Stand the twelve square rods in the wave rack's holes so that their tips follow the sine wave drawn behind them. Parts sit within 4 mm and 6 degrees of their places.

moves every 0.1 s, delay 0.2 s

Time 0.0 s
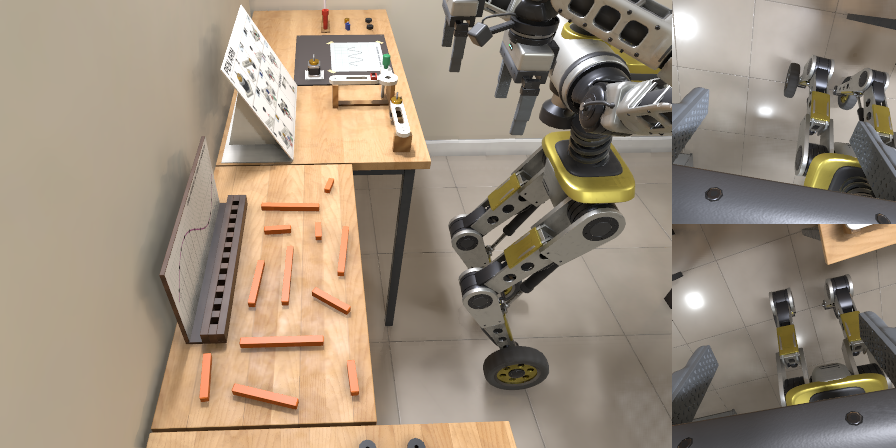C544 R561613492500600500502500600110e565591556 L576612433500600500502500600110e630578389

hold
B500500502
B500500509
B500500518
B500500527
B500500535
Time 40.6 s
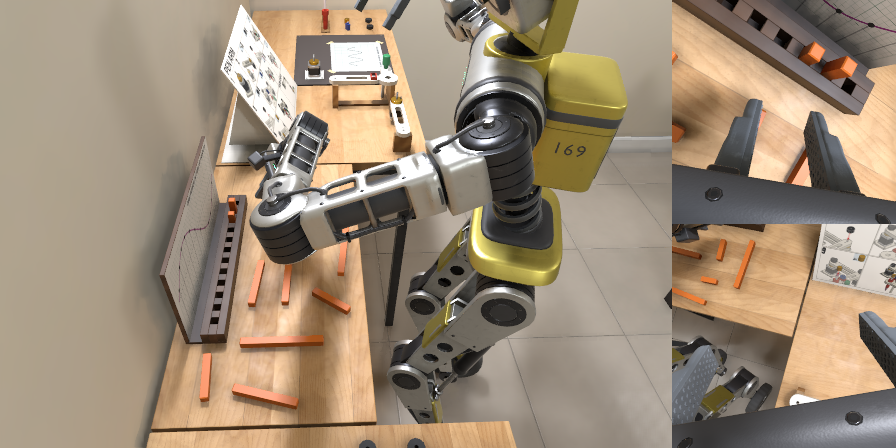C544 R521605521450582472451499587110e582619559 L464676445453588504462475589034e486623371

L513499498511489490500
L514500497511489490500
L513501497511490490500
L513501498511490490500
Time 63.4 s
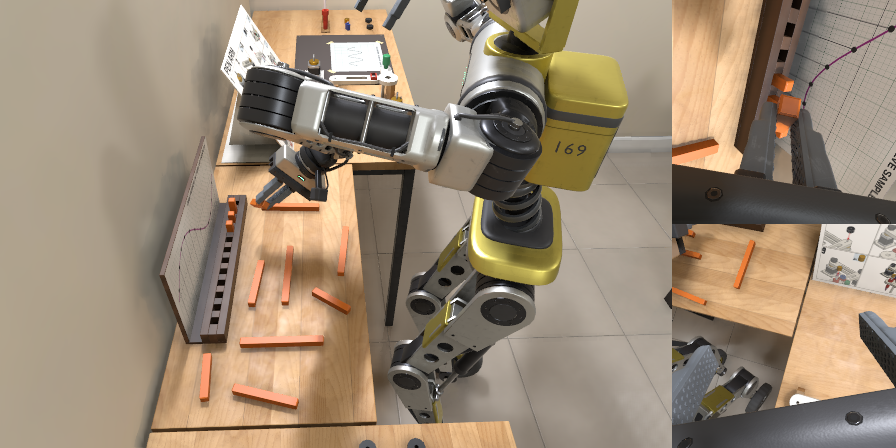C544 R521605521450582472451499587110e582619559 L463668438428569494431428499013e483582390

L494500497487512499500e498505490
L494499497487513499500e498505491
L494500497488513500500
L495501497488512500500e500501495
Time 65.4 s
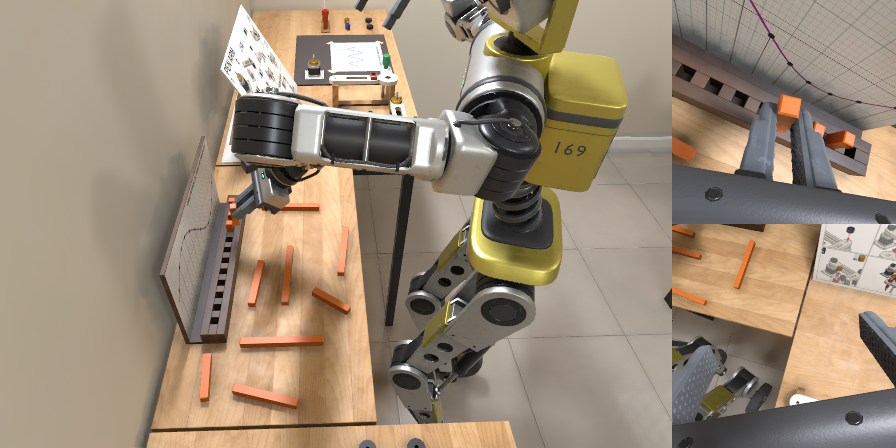C544 R521605521450582472451499587110e582619560 L450671432429570497481485597013e482587379

L493507499493507499500
L492510499495505500500e499511498
L493511500
L496510499e499514496
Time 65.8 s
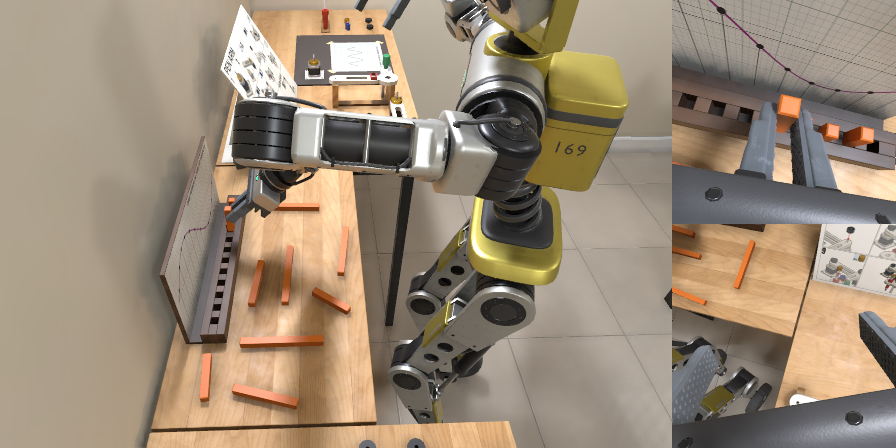C544 R521605521450582472451499587110e582619559 L447673432429570497494498600013e482589378

L499507500
L500504500
hold
L500501500
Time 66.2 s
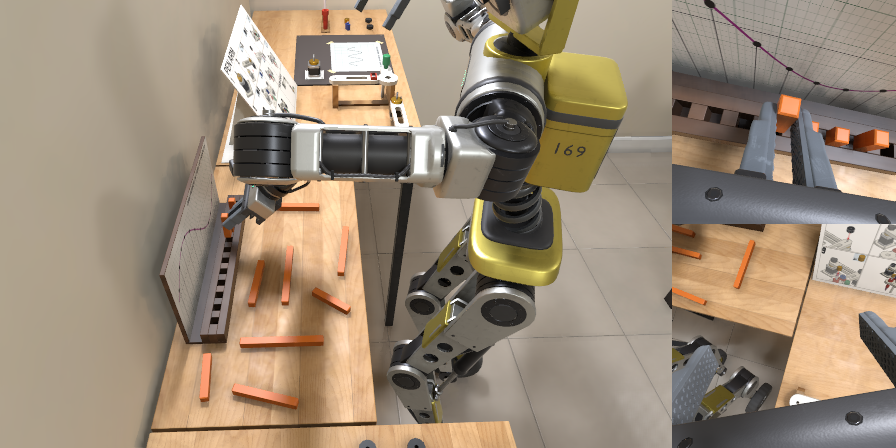C544 R521605521450582472451499587110e582619560 L445677432429570497495499600013e481593377

hold
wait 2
L500501500
L500503500499499499500
L501504500
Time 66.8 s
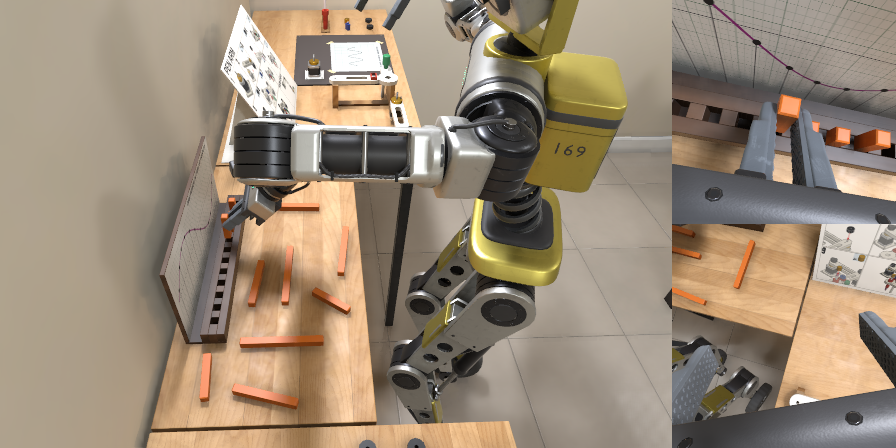C544 R521605521450582472451499587110e582619560 L445677432429570497495499600013e481594377

L501503500
L500503500
L499504500
L500505500
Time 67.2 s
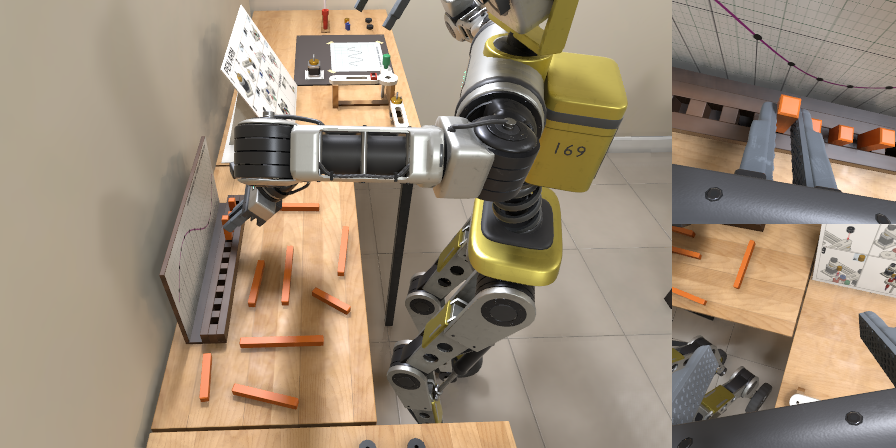C544 R521605521450582472451499587110e582619560 L446679432429571496494500600013e481595378

L500505499
L500507499
L500507500
L500506500
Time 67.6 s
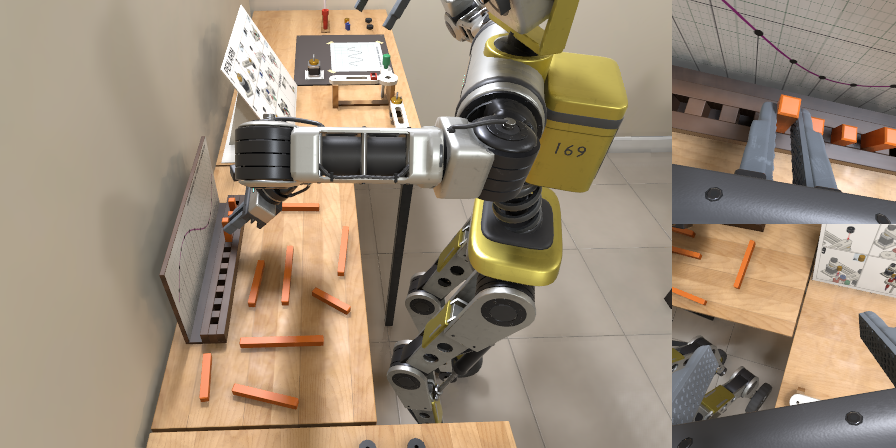C544 R521605521450582472451499587110e582619560 L445681432429571496494500600013e481596378

L500507500
L500507500
L500506500
L500504500
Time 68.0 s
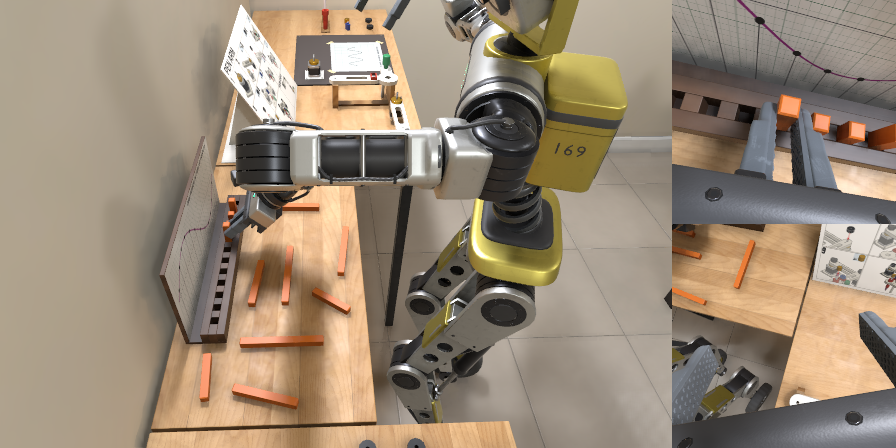C544 R521605521450582472451499587110e582619560 L445684432429571496494500600013e481598379

L500502500
hold
hold
L500500500500500500514
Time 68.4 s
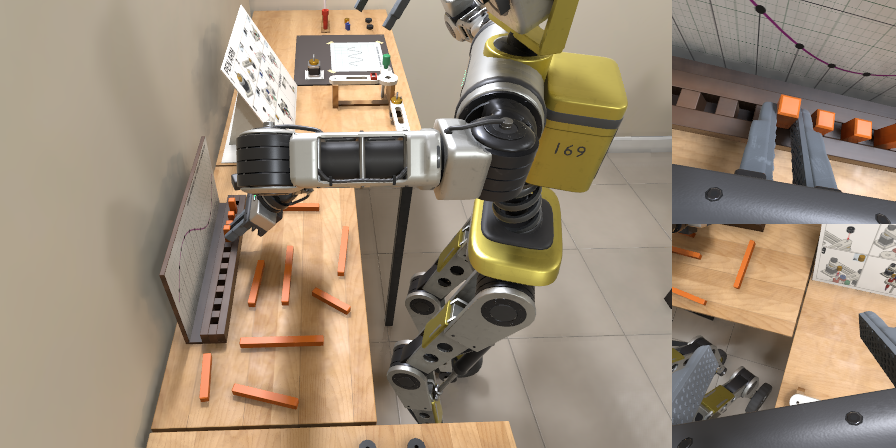C544 R521605521450582472451499587110e582619560 L445685432429571496494500600013e481599380

L500500500500500500508
hold
hold
hold
hold
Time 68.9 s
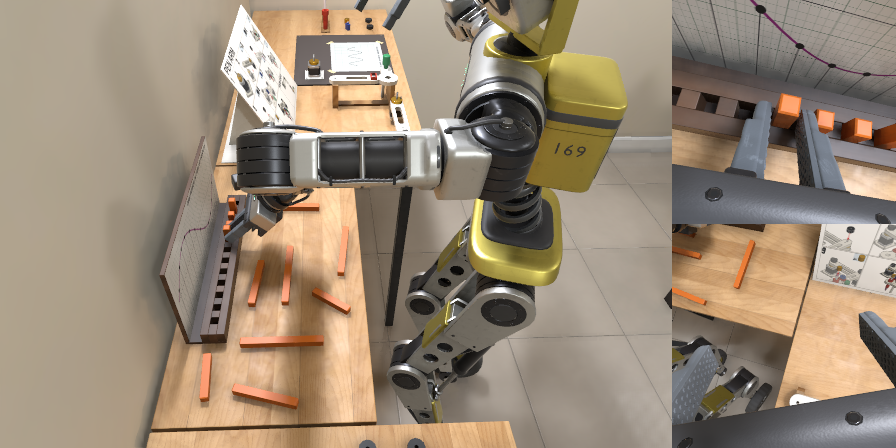C544 R521605521450582472451499587110e582619560 L445685432429571496494500600021e481599380

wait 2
L504496500
L509492500
L514487500
L517484499500501499513
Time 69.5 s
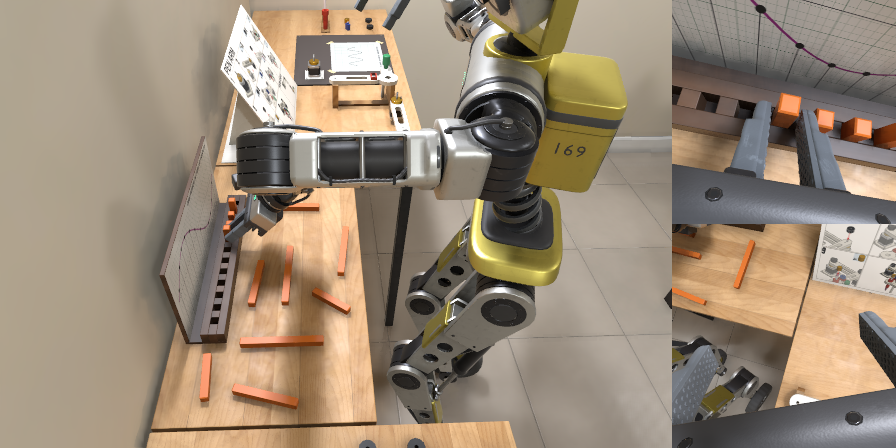C544 R521605521450582472451499587110e582619560 L447684432429571496494500600021e481598379

L520485496498503493500
L523489493496505487500
L523492491495506484500
L523495490495506483500e503490480
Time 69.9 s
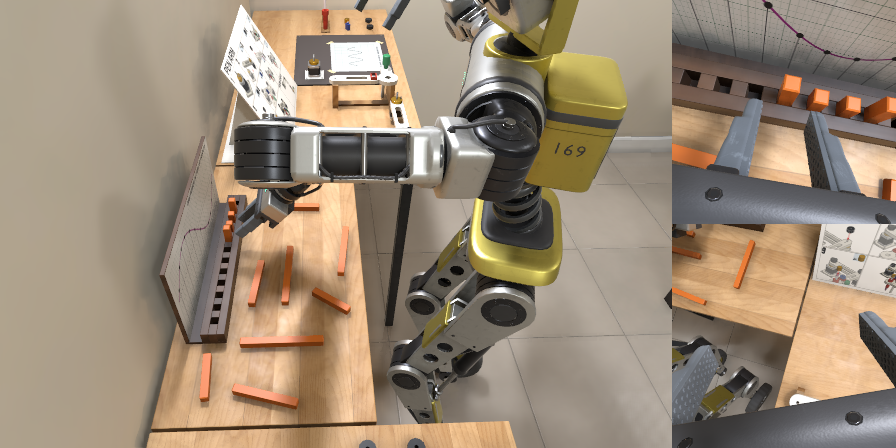C544 R521605521450582472451499587110e582619560 L455678431434575497498502600034e482592375

L522497488496506484500e504498477
L521498487496506484500
L520499486495506484500
L520499484495506483500
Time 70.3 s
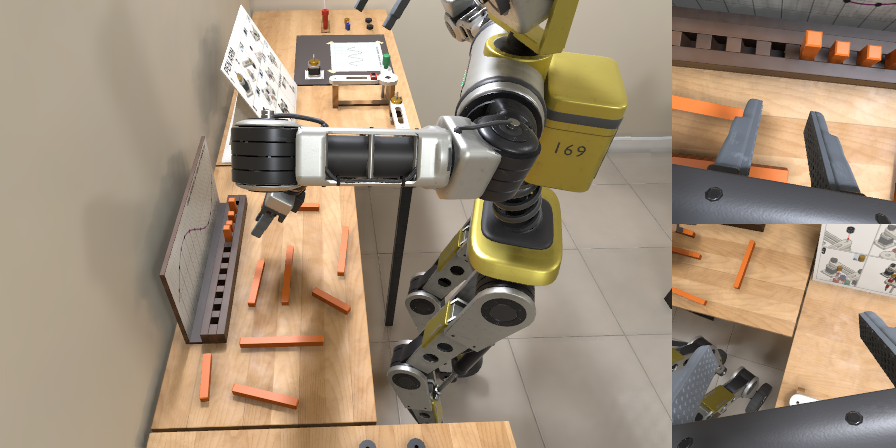C544 R521605521450582472451499587110e582619560 L465676426454589497508508599034e484588366

L521501483495506483500
L521501484495506484500
L520501484495507484500
L519500483496507484500
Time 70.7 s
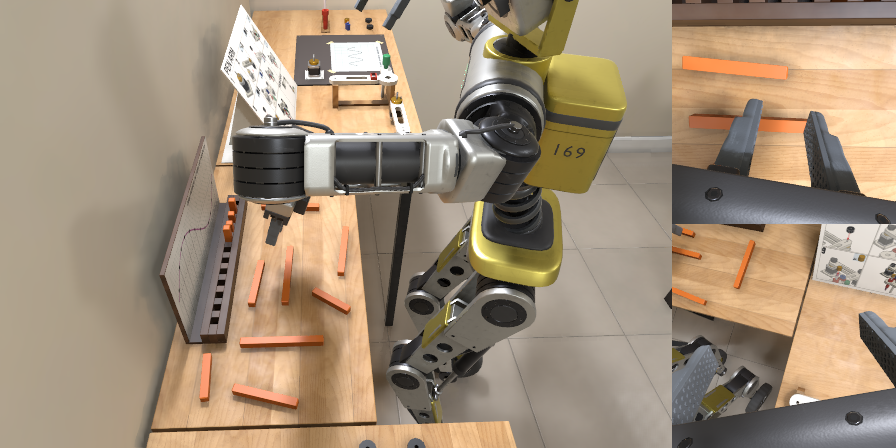C544 R521605521450582472451499587110e582619560 L474676419477597493520511597034e485586360

L519501482495506484500
L520501482495506483500
L520502483495506483500
L519502483495506484500
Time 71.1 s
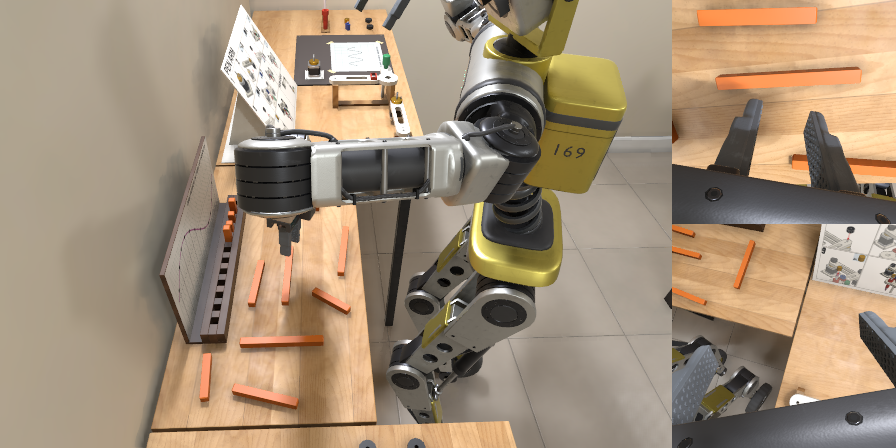C544 R521605521450582472451499587110e582619560 L482676412500599488532511594034e487587355

L518503483495506484500
L518504483496506484500
L517505484496506484500
L516506485495506484500
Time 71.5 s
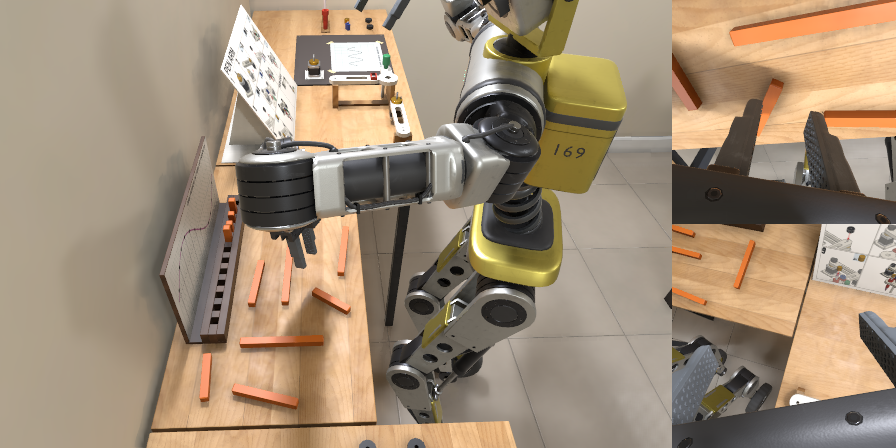C544 R521605521450582472451499587110e582619560 L491677405523595481543508590034e488590353

L514507487495506485500
L512509488496505487500e498517502
L509510491497504491500
L507511493498503494500
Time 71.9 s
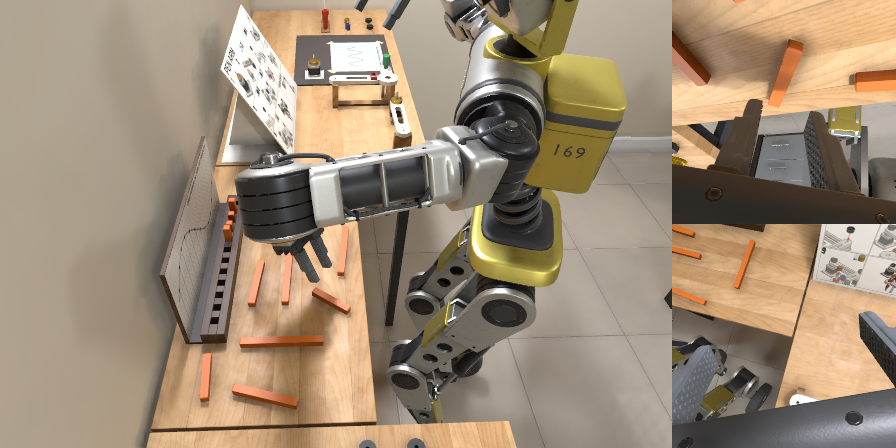C544 R521605521450582472451499587110e582619560 L497680399542586472552502585034e487596353

L504511496
L502509498
L501506499500500500500
L500504500
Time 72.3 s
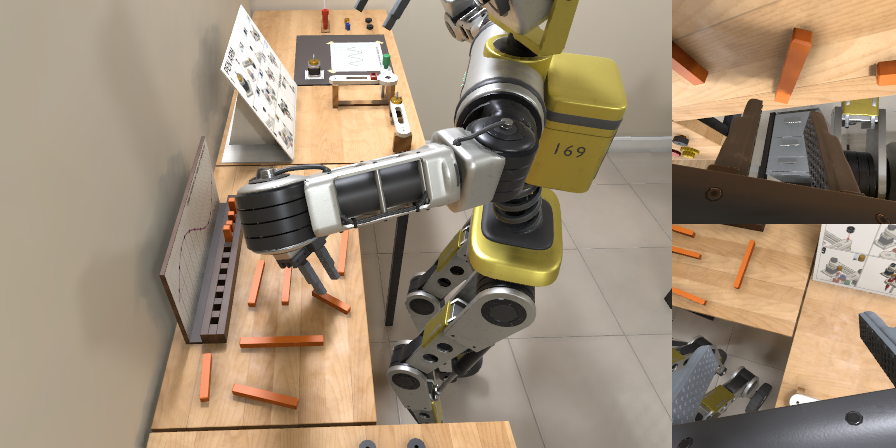C544 R521605521450582472451499587110e582619560 L500684396548582469555500583034e486600354

hold
hold
hold
L501505500
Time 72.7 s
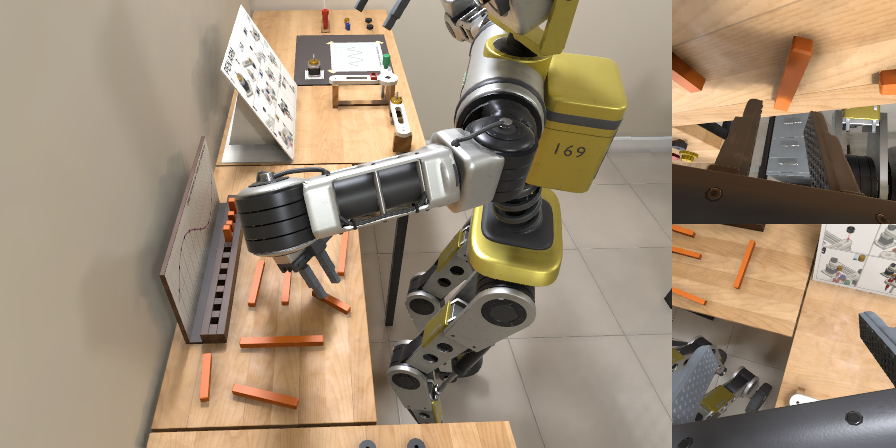C544 R521605521450582472451499587110e582619560 L500686396548582469555500583034e486600355

L501510500
L501512500
L500512500
L501511500
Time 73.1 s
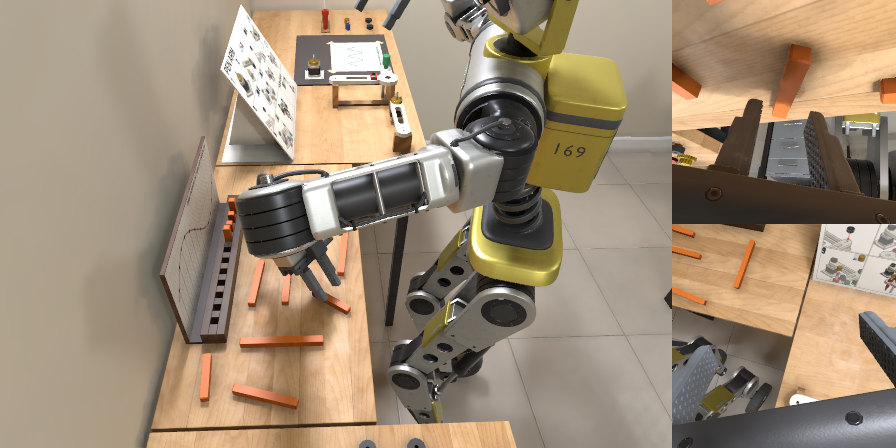C544 R521605521450582472451499587110e582619560 L500689396548582469555500583034e486602356

L501509499
L500507499
L500505499
L500504500
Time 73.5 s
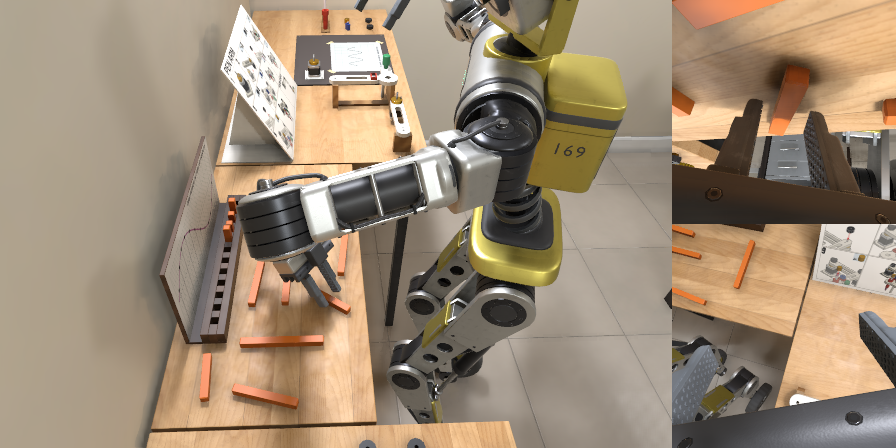C544 R521605521450582472451499587110e582619560 L501693396548582469555500583034e486605356

hold
hold
L500500500
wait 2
L500500500500499500466
hold
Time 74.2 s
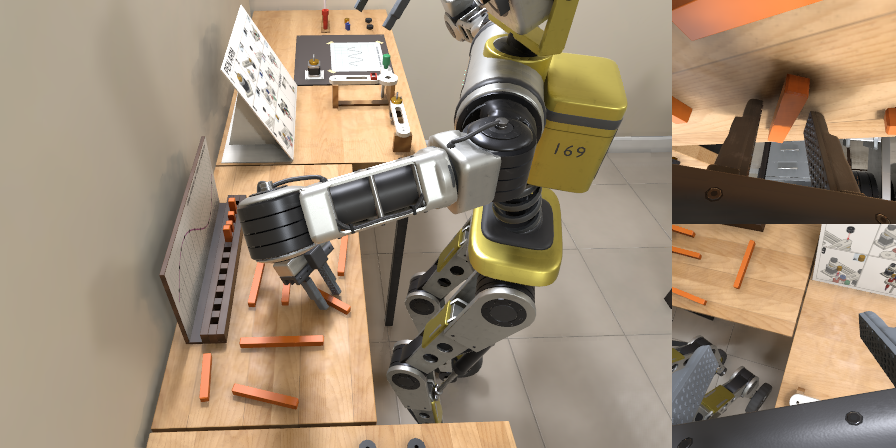C544 R521605521450582472451499587110e582619560 L501695396548582469555500583034e486605357

hold
hold
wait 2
L500491501
L499480503
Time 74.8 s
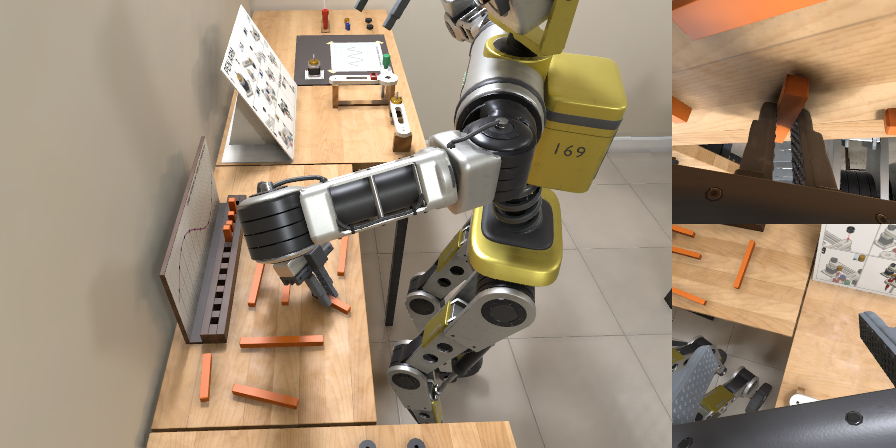C544 R521605521450582472451499587110e582619560 L501695396548582469555500584013e486605357

L497471508500500503500
L494468514501498506500
L489469521503497510500
L485473528504495514500e498478506
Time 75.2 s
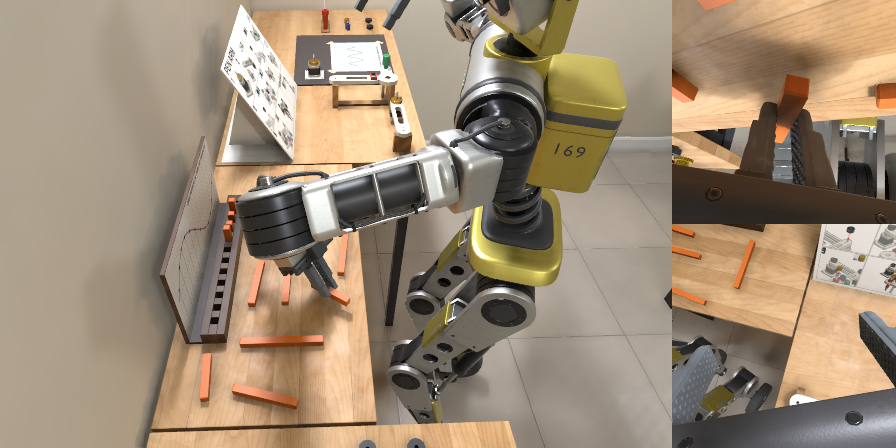C544 R521605521450582472451499587110e582619560 L500685398545584470554501584013e486599355

L483479534505495516500
L481485536505495517500
L480490536505495517500
L479491536505495517500
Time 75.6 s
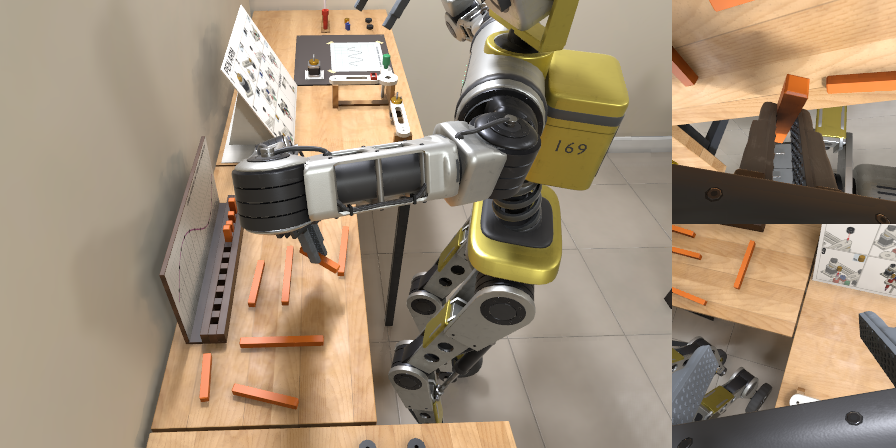C544 R521605521450582472451499587110e582619559 L493675411528593477547507588013e485591360

L479494535505494517500e497489523
L479496534505494517500
L479497532505495517500
L479496531505495517500
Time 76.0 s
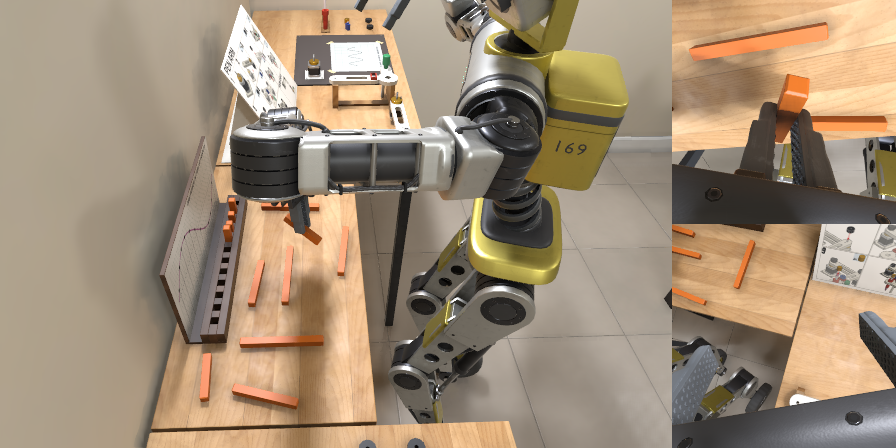C544 R521605521450582473451499587110e582619560 L484671426505599485537512592013e483587370

L479498529505495517500
L479499528505495517500
L480500526505495517500
L480499525505495517500
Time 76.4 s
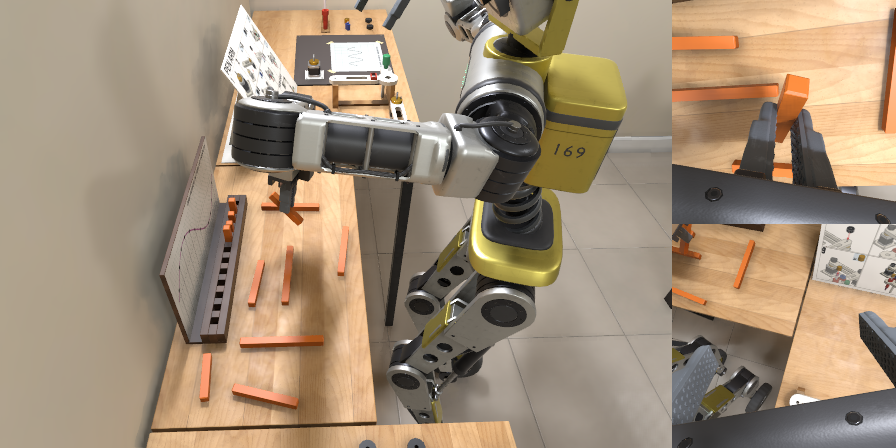C544 R521605521450582472451499587110e582619560 L474670439481598491526514595013e482586380

L480499523505495517500
L480500521505495517500
L481500519505495517500
L481499517505495517500
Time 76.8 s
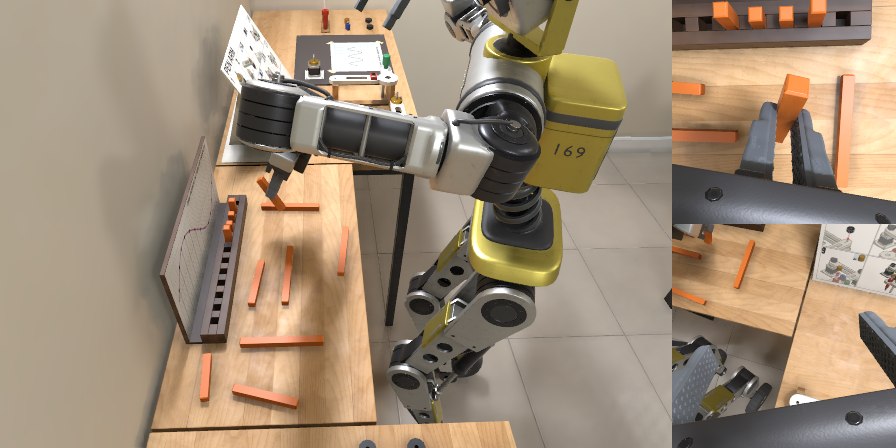C544 R521605521450582472451499587110e582619560 L465670450457590495515512598013e483586390

L482499515505495517500
L482499514505495517500
L481500511505495517500
L482500510505495517500
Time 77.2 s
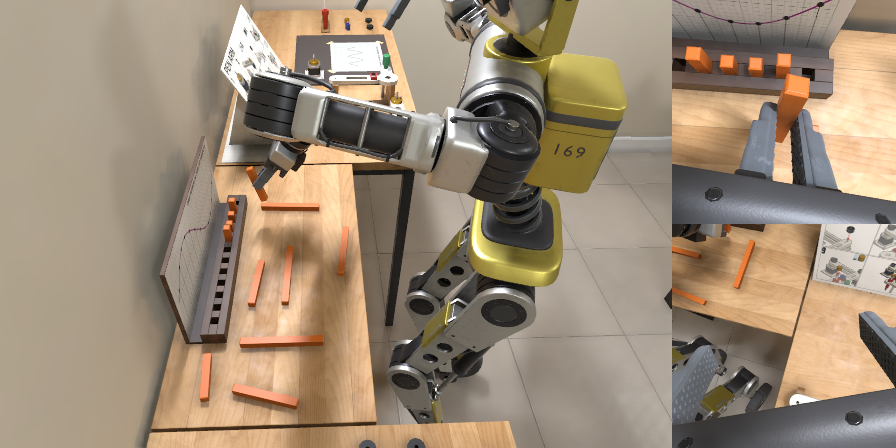C544 R521605521450582472451499587110e582619560 L457670457436577497505508600013e484589399

L482501508504495515500
L482503506503496511500
L482507504502499506500
L484512502501500502500
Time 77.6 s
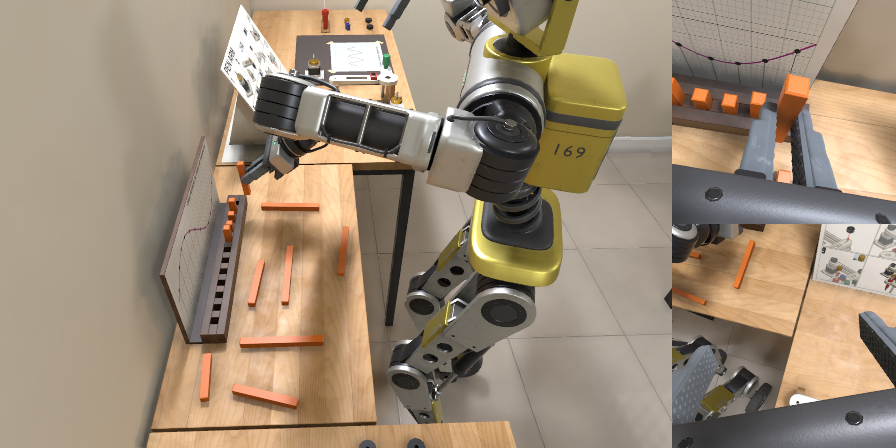C544 R521605521450582472451499587110e582619560 L449670461420560496496502600013e486595406

L490514500
L496512500
L499508500
L500504500
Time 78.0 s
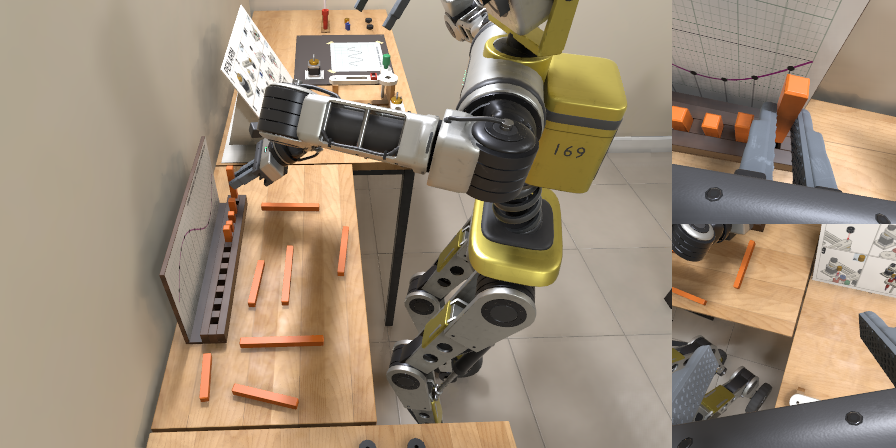C544 R521605521450582472451499587110e582619560 L443675462418557496495500600013e486599407

L500502500
hold
hold
hold
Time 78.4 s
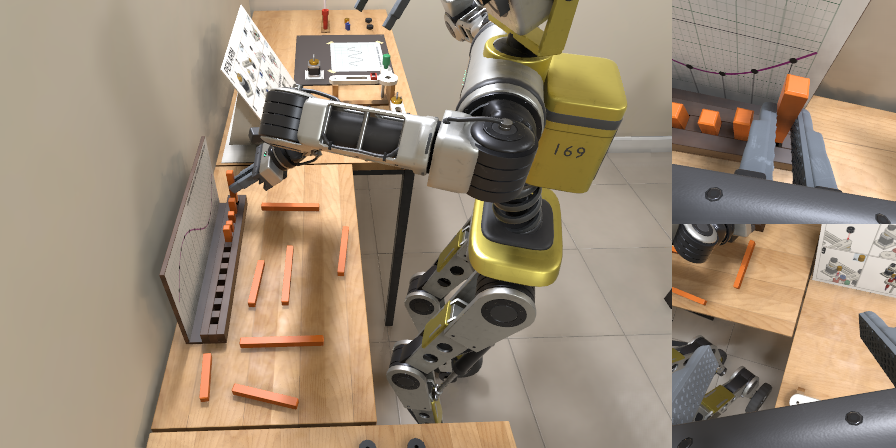C544 R521605521450582472451499587110e582619560 L443677462418557496495500600013e486600407

L501500500
L501501500
L501502501
L500503500
L500503500
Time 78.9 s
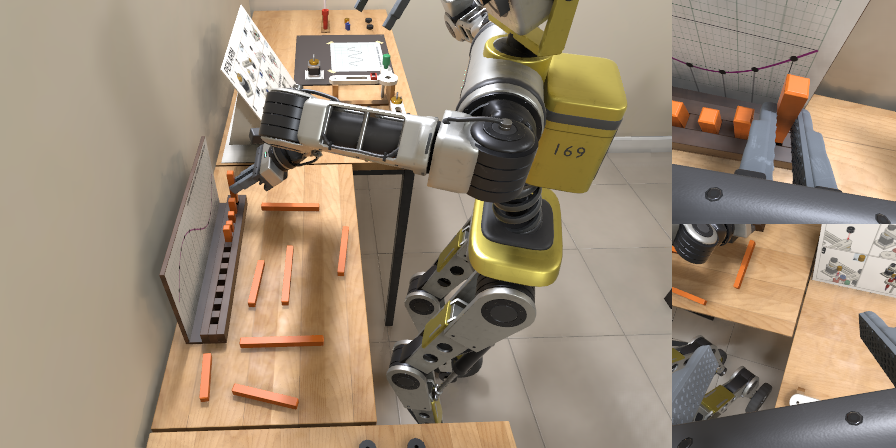C544 R521605521450582472451499587110e582619560 L444677462418557496495500600013e486600408

L500504500
L500504500
L500505501
L500506501
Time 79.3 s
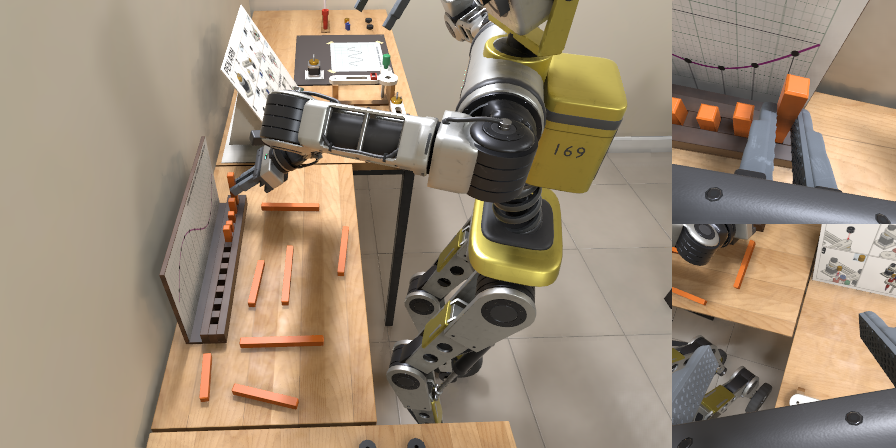C544 R521605521450582472451499587110e582619560 L443679462418557496495500600013e486602408

L501507501
L500507501
L500507501
L500506500
